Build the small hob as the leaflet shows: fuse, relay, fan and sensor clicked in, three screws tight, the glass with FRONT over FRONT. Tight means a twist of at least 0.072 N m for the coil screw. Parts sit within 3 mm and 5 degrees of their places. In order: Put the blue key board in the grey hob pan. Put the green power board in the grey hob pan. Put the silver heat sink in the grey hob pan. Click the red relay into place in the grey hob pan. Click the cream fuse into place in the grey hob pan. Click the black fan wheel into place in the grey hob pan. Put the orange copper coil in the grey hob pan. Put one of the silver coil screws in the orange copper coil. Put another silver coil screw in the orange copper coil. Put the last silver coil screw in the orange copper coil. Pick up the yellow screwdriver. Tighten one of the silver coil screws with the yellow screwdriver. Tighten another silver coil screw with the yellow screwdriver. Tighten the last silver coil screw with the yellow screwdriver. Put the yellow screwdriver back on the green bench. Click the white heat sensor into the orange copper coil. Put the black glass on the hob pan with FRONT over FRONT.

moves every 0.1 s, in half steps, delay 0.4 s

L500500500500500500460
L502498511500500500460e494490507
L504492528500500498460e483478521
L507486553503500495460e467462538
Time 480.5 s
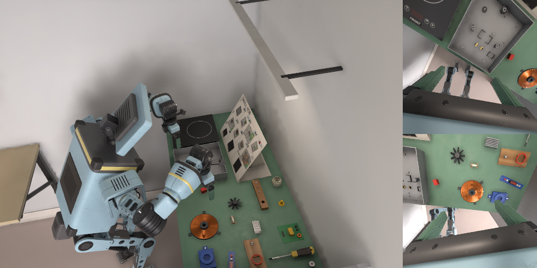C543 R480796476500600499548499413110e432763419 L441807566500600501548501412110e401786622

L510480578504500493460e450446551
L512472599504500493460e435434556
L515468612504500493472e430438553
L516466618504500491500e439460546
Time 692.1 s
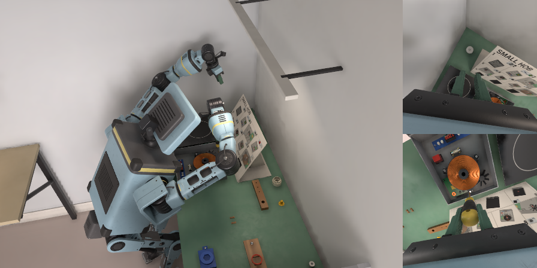C543 R498812570500600500477500597031e507781498 L506780653526596512544500410022e426767640

R500508500500424500500
R500514500
R501512498500534500500
R502504501500586500500
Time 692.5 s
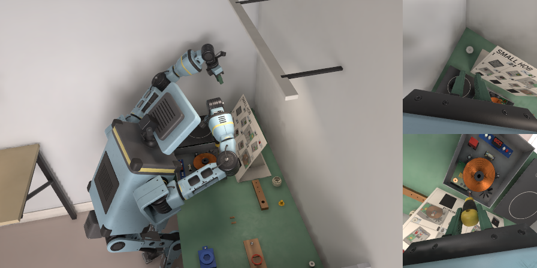C543 R498812569500600499411500546031e508785500 L506780653526596512544500410022e426767640

R502502501500610500500
R502502501500614500500e498486495
R502502501500614500500
R503502499500616500500
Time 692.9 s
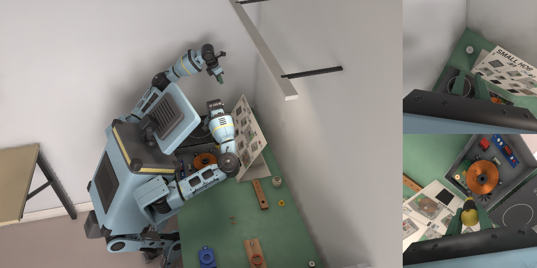C543 R498813570500600501421500562031e508786499 L506780653526596512544500410022e426767640

R503502499498616499500e496486498
R503502499498616499500
R502502496498616499500e496480494
R502502496498616499500
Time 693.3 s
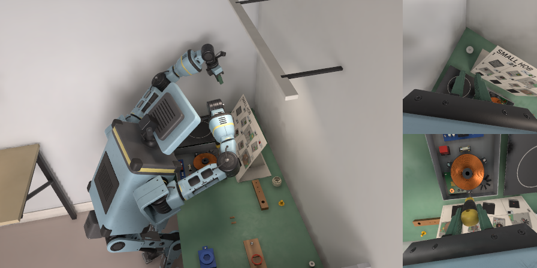C543 R498813570500600501495499600031e508784498 L506780653526596512544500410022e426767640

R502502496497616501500
R502502496497614501500e495484496
R502502496497614501500
R500502496497616501500e493478497
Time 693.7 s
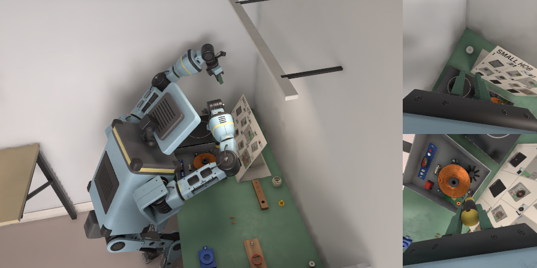C543 R498813570500600502574499568031e508780497 L506780653526596512544500410022e426767640

R500502496497616501500
R500502496497616501500
R498502495497616501500e492480499
R498502495497614501500
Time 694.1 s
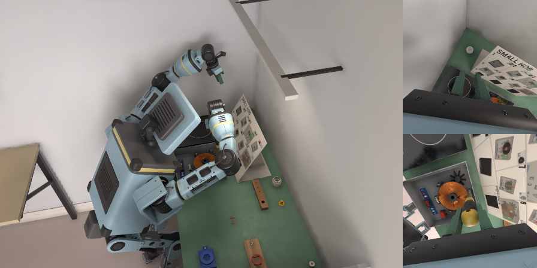C543 R498813570500600502599500488031e507777495 L506780653526596512544500410022e426767640

R498502495497614501500e490476498
R497502497497616503500
R497502497497616501500e487474499
R497502497497612501500
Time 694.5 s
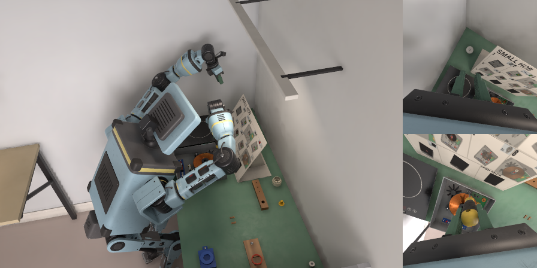C543 R498813569501600502555501416031e505773494 L506780653526596512544500410022e426767640

R497502497497576501500
R499502497497530501500
hold
hold
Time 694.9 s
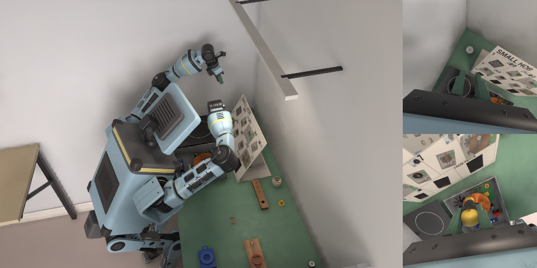C543 R498813569500600501472501404031e503768493 L506780653526596512544500410022e426767640

R498494499
R498488499497492501500
R499488497497452501500e499500506
R500496500498408499500e505512504
R502500501498388499500
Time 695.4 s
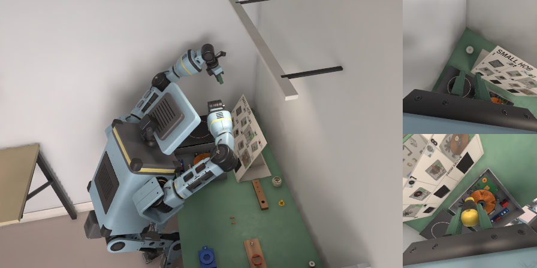C543 R498813569500600501459501409031e503767493 L506780653526596512544500410022e426767640

R501500503499386502500
R501498503499386502500e508520506
R501498503500384500500
R499498502500384500500
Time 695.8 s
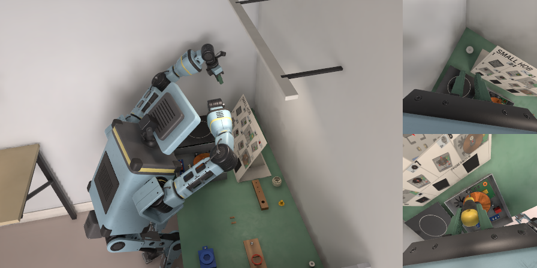C543 R498812569500600500504500400031e504770494 L506780653526596512544500410022e426767640

R499502502498384499500e504516506
R499500502498384499500
R499498502498386499500
R499500502499386502500e505518504
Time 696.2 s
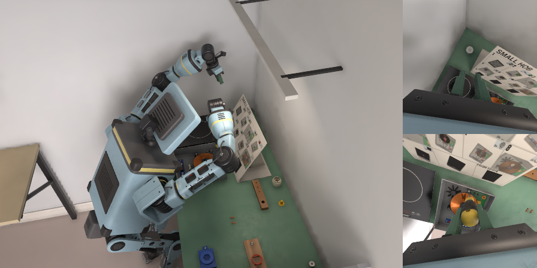C543 R498812569500600500579500439031e506775495 L506780653526596512544500410022e426767640

R500500500499384502500
R500498500498384499500
R497500501498384499500e501512507
R497500501500384500500
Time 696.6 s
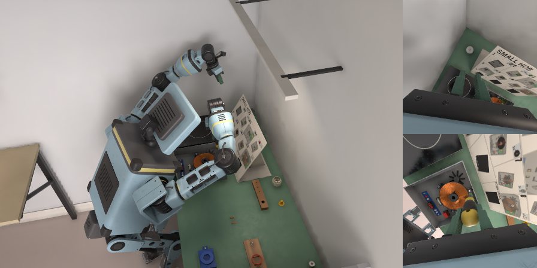C543 R498812570500600500598500521031e507778497 L506780653526596512544500410022e426767640

R497500501500386500500
R498500499500386500500e503514503
R497500501498384499500
R500498500498384499500
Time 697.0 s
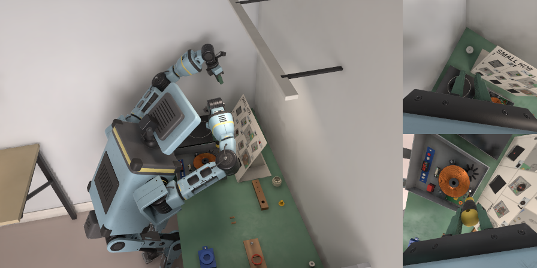C543 R498812570500600500547500588031e507782498 L506780653526596512544500410022e426767640

R498500499498384499500e501508503
R499500497499384502500
R501500498499392502500
R500508500500434500500e502508501
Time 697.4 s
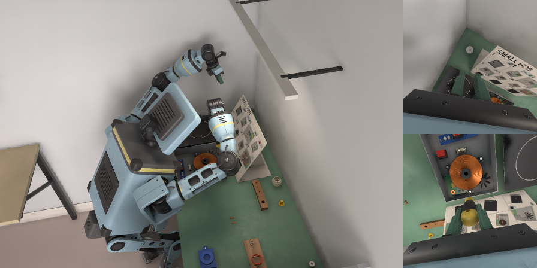C543 R498812570500600500463500593031e508785500 L506780653526596512544500410022e426767640

R500514500500484500500e502496490
R500510500500544500500e501492494
R500504500500592500500e499490497
R500502500500612500500
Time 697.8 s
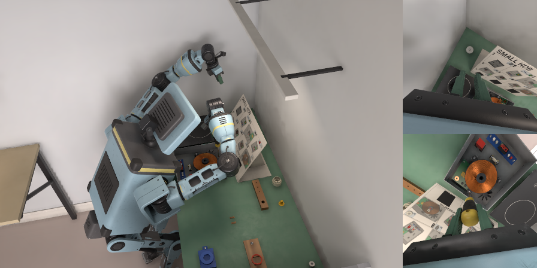C543 R498812569500600500408500538031e508787500 L506780653526596512544500410022e426767640

R502502501500614500500e497484497
R502502501500616500500
R503502499500616500500
R503502499498616499500e496484494
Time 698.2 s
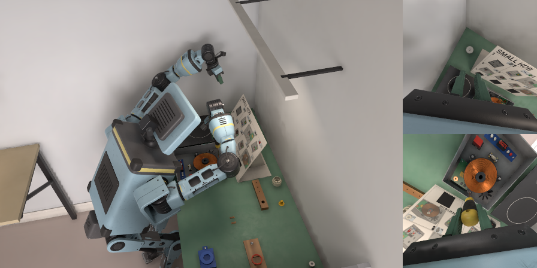C543 R498814570500600501431499572031e508785498 L506780653526596512544500410022e426767640

R503502499497616501500
R503502497497616501500e495482496
R502502496497614501500
R502502496497614501500e495482496
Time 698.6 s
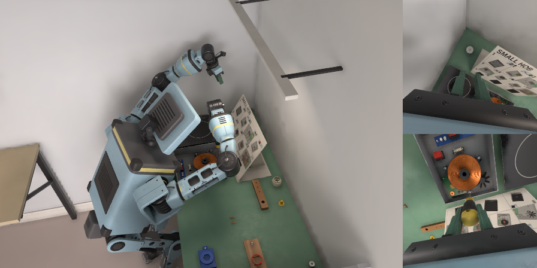C543 R498814570500600502511498599031e508782497 L506780653526596512544500410022e426767640

R500502496497616501500
R500504496497616501500e493478497
R500504496497616501500
R500504496497616503500
